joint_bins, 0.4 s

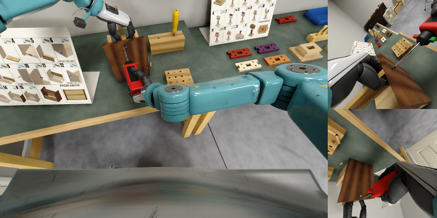R joints 71 17 -95 119 7 -63 -67, 450 92 991, 93 37 -1, -22 53 -82, 30, tips -8 25 120, 22 65 125, 6 74 126. L joints 96 29 -99 58 122 -54 -56, 626 155 992, 8 2 -100, -30 95 0, 11, tips 12 -32 123, 21 -58 125, 4 -59 126. Torso joints 328. Base. Head 0 62. Camera 125 0 1364, 47 0 -88, 0 -100 0

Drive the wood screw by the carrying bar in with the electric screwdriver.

129 128 129 126 129 130 127 40 128 128 128 128 128 128 128 128 128 129 130 128 131 127 129 130 0 128 128 128 128 128 128 128 128 128 128 128 128 128 128 128
